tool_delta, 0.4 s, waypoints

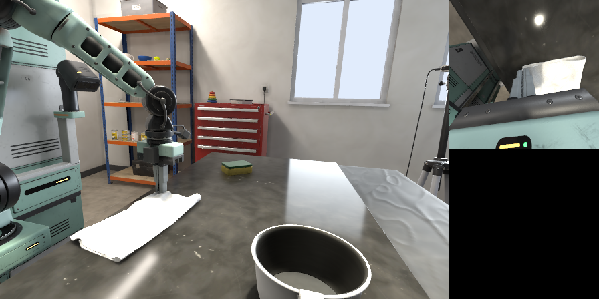R -162 231 593, 0 100 0, 92 0 -40, 2. Camera 253, 0 21 98, 100 -2 0

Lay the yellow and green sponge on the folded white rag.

R500499498500500500513
